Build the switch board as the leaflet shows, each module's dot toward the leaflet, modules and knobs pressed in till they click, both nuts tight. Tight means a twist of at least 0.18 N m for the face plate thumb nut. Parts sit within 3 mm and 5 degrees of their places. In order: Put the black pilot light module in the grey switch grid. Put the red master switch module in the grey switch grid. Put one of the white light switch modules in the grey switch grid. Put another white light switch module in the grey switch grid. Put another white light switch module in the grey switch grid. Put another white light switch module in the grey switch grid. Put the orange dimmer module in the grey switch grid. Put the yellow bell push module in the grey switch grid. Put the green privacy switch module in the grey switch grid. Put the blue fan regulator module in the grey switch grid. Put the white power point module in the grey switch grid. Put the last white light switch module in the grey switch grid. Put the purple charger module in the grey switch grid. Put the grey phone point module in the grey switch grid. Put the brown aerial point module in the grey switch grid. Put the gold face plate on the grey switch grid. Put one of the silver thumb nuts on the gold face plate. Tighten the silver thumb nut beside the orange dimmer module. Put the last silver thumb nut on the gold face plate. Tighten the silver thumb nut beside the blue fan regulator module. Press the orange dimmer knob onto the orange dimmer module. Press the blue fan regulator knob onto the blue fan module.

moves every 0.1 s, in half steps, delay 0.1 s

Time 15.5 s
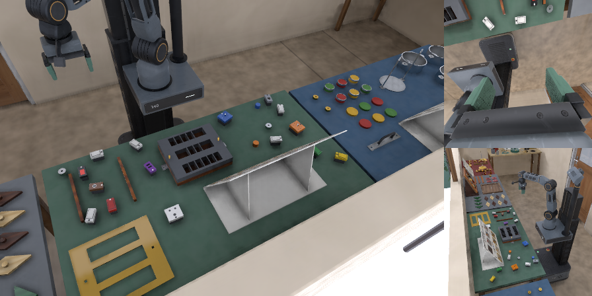C551 R396645440500600500411500455094e434600516

hold
R500496500
R500484500e500484500
R500470500e500466500
R500456500e500456500
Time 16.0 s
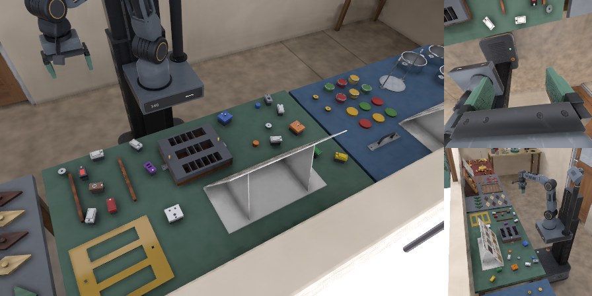C551 R396643440500600500411500455094e434599516

R500446500e500456500
R500448500e500458500
R500456500e500458500
R500458500e500458500
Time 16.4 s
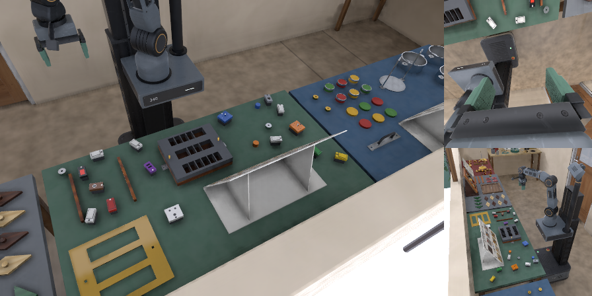C551 R396632440500600500411500455094e434590516

R500460500e500458500
R500460500e500458500
R500458500e500458500
R500458500e500458500
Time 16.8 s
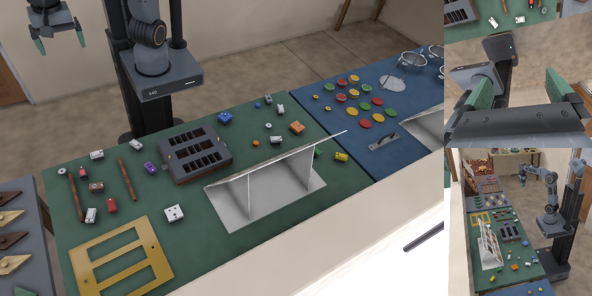C551 R396623440500600500411500455094e434581516

R500464500e500458500
R500478500e500464500
hold
hold
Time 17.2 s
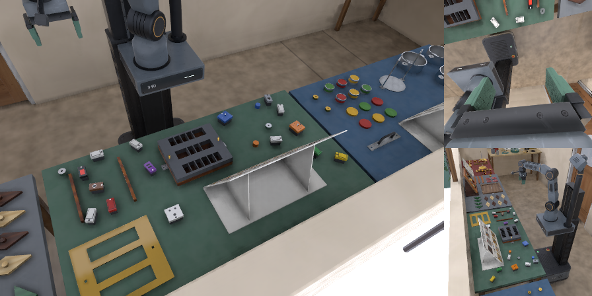C551 R396617440500600500411500455094e434572516

hold
hold
hold
B500500501
B500500507
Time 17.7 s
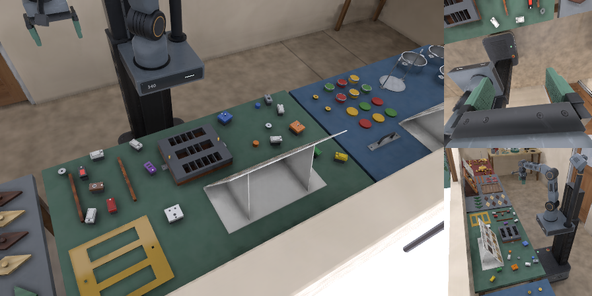C551 R396617440500600500411500455094e434572516

B500500517
B500500529
R502500499 B500500539
B500500548
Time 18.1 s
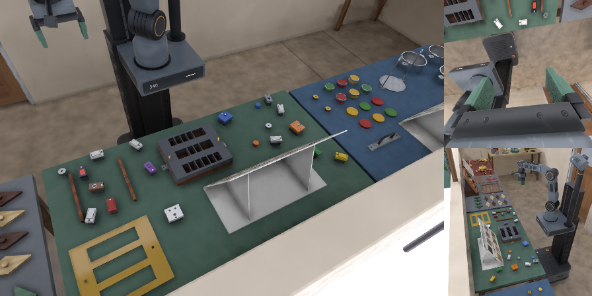C551 R402617438500600500414500450094e435572516

B500500556
B500500563
B500500568
B500500573
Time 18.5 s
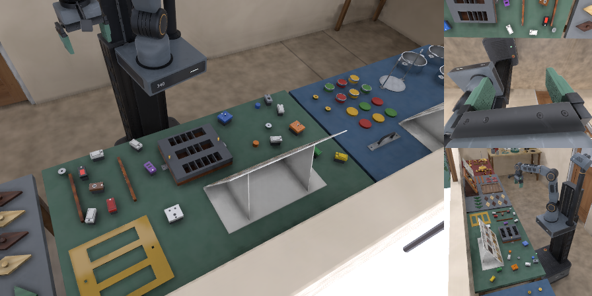C551 R420617434500600500424500436094e439572516

R503498500 B500500578
B500500582
B500500583
B500500582
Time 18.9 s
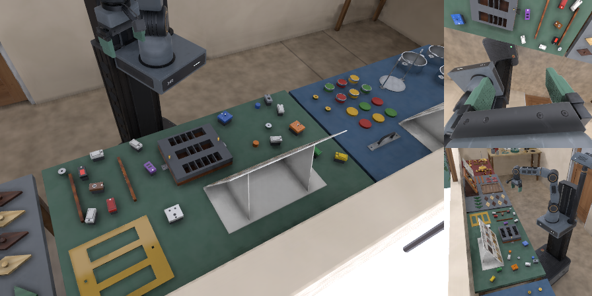C551 R445617434500600500440500420094e444572519

B500500581
B500500579
B500500575
B500500569
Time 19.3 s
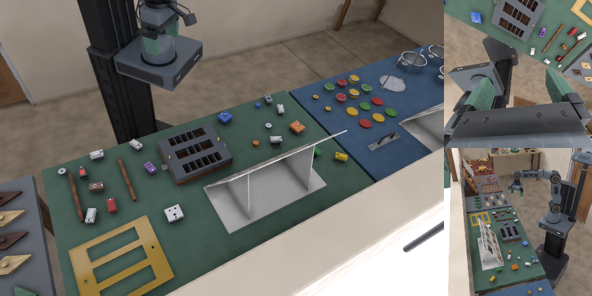C551 R470617440500600500461500408094e449572522

R499500498 B500500562
B500500555
B500500547
B500500538
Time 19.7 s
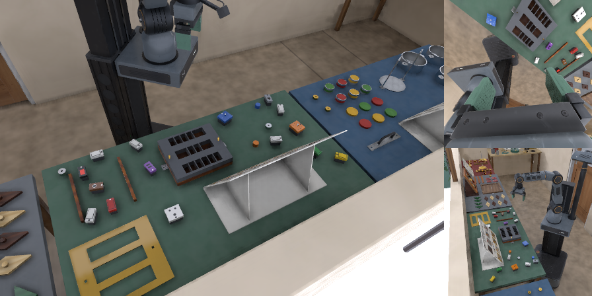C551 R487617448500600500478500402094e452572525

B500500528
B500500518
R497500500
B503500496
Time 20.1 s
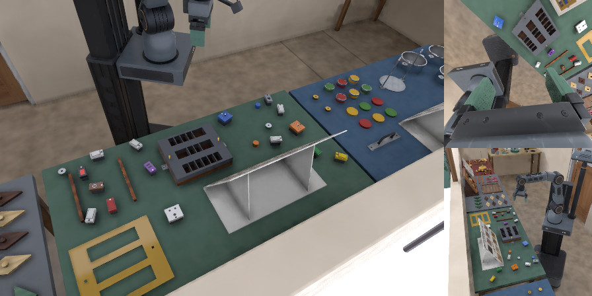C551 R494617453500600500486500401094e453572527

R499500498 B509500484
B516500471
B523499459
R499500498 B528499448
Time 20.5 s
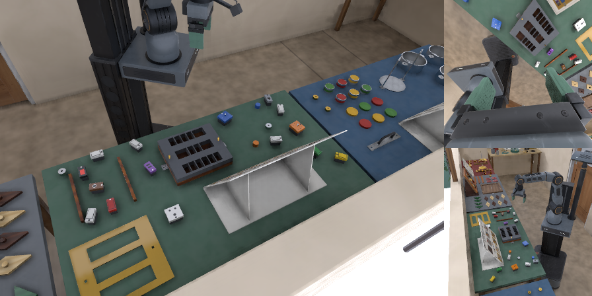C551 R493617449500600500480500402094e456572526

B533498440
B538498433
B542497427
B544497424
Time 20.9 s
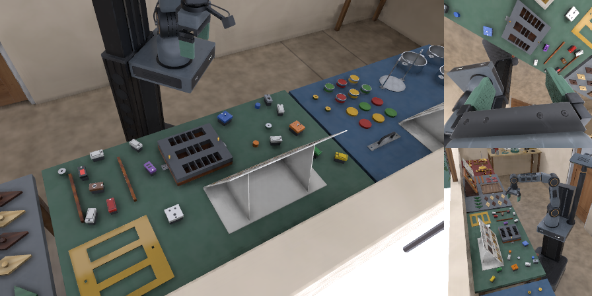C551 R490617436500600500463500407094e467572519

B545497422
B545497422
B544497423
B542497427
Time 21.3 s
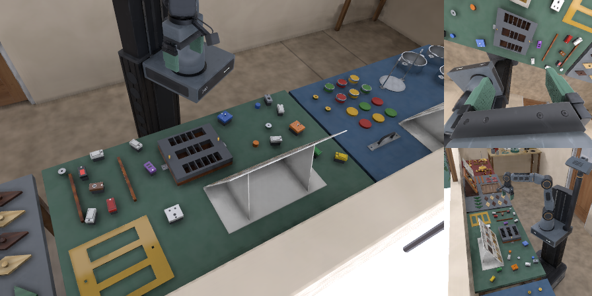C551 R482617420500600500442500419094e479572507

B539497434
B534498441
B529498451
B523499461
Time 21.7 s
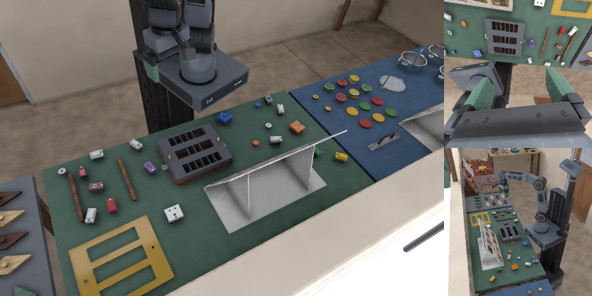C551 R474617409500600500427500431094e488572494

B516499473
R501500502 B509499485
R501500502
hold
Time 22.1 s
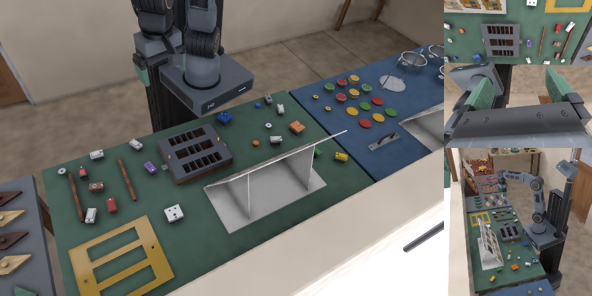C551 R470617405500600500423500437094e491572487

hold
hold
R500526500500500500470 B500500500
R497552500
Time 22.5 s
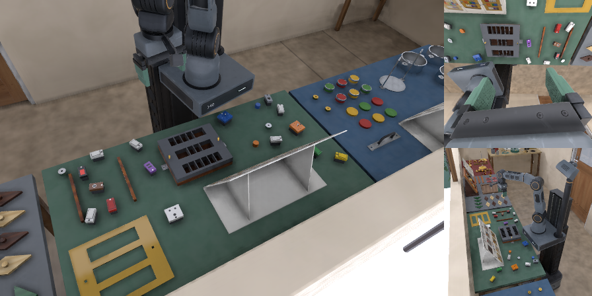C551 R471617405500600500423500436094e491572487

R496568501
R493574500500496500500
R480578500500488500500
R463578497500482500500
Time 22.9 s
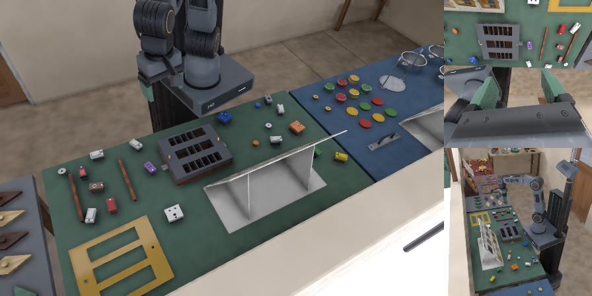C551 R469633405500600500424500435075e491572487

R441580494500472500500
R422580492500464500500
R411582493498458501500
R405580495498454501500
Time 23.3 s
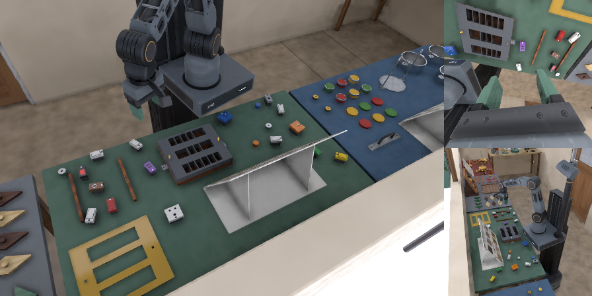C551 R456650404501600501441501420064e486574480

R404580494500454500500
R404578491500454500500
R402580492498454501500
R402580495498454501500
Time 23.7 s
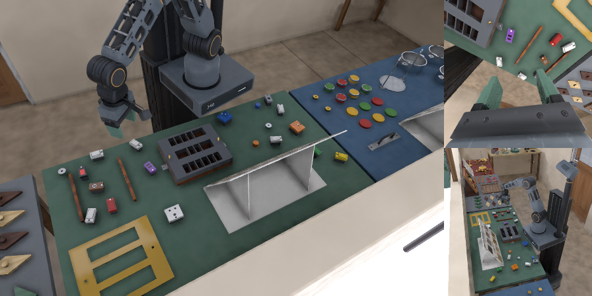C551 R435667402501600501471501404064e476579469

R402580495500454503500
R402578492500454503500
R403576489498454501500
R405578488498454501500
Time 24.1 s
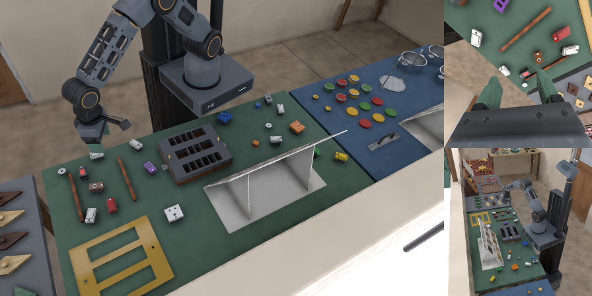C551 R415684401500600501505501400064e462590459

R413580489498458501500
R425580493500464503500
R444576494500474503500
R459572495498480501500
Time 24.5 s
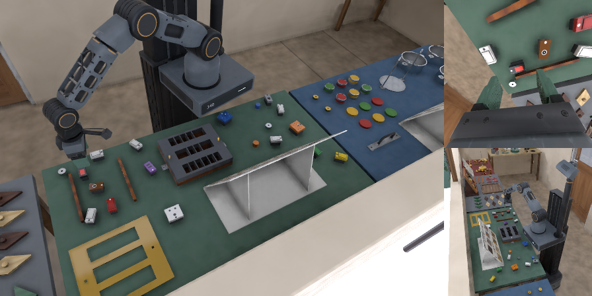C551 R398702399500600501533501406064e449606452

R476560495498488501500
R488548497
R496532498
R499518498
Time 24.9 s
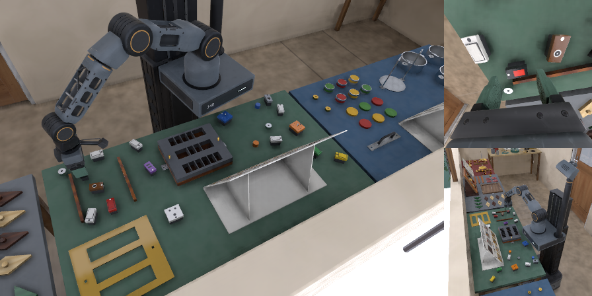C551 R393714399500600500540500408064e443617449

R499508498
hold
hold
hold
R501508502500498500500
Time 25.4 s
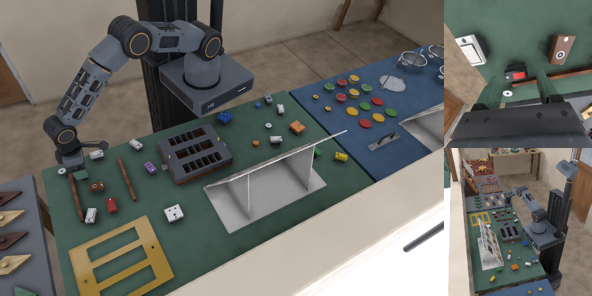C551 R393715399500600500540500408064e443619448

R500518503500496500500
R497524502
R498522501
R498514501
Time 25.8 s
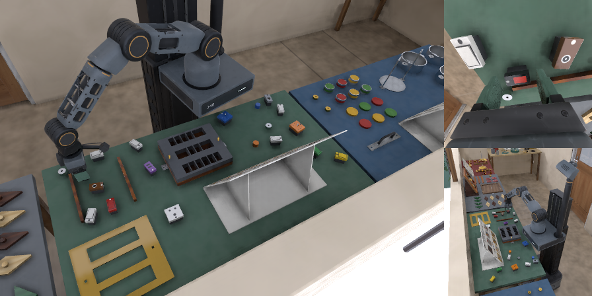C551 R392719399500600500541500409064e442620448

R500508500
R500504500
R500502500
hold
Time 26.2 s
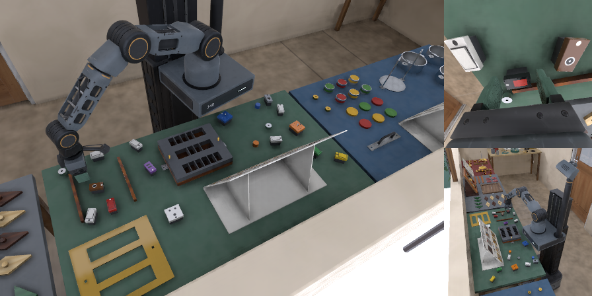C551 R392721399500600500541500409064e442622448

hold
R500500500500500500472
hold
hold
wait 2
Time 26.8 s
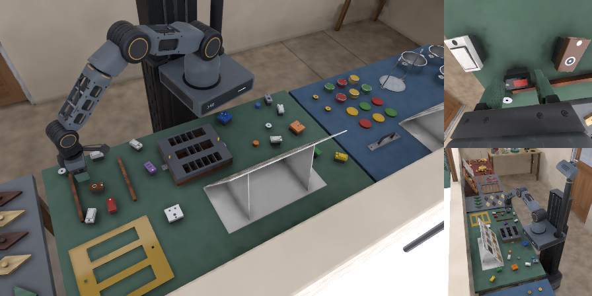C551 R392721399500600500541500409052e441622448

hold
hold
hold
R503492500
R506480501500504500490
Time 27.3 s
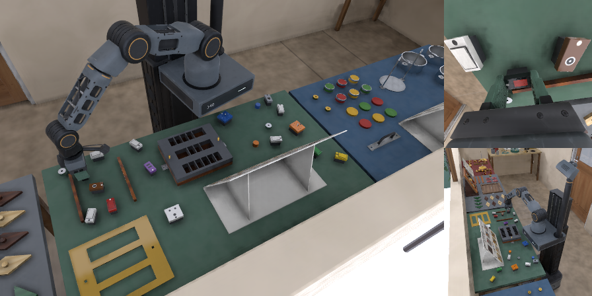C551 R392721399500600500541500409044e441622448

R518460501500514500500
R539438506500530500500
R567428510500550500500
R595430515502570499500
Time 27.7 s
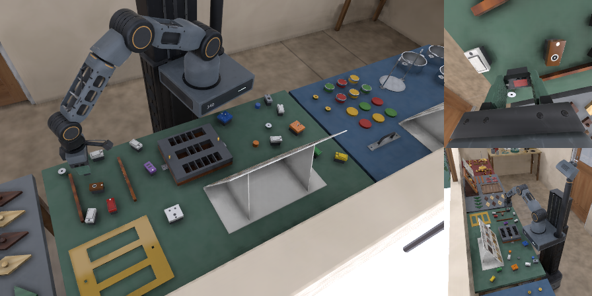C551 R398711400499600500526500403044e445614449

R613446516502584499500
R625468518502592499500
R629484520500596497500
R629492520500598497500
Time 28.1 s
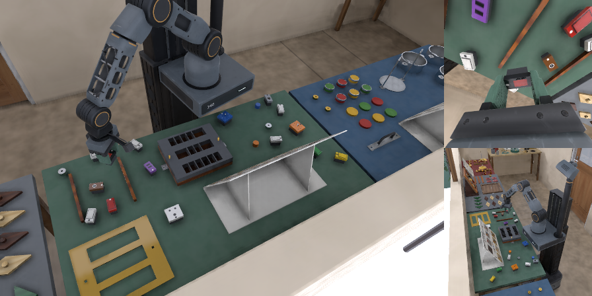C551 R423701403499600500465500406044e459596454

R630496522500598500500
R631498520500598500500
R631498520500596497500
R631498520500596497500
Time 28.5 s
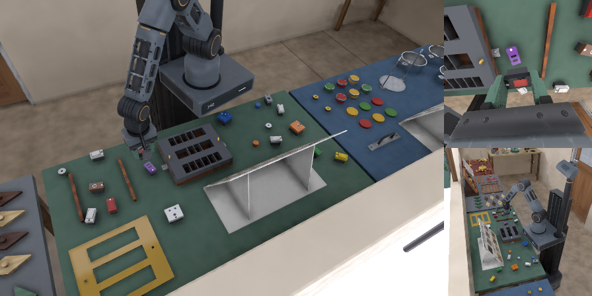C551 R450700408499600500412499453044e472587457

R632500518499598498500
R631502516500598500500
R629502517500598497500
R626502517500598497500
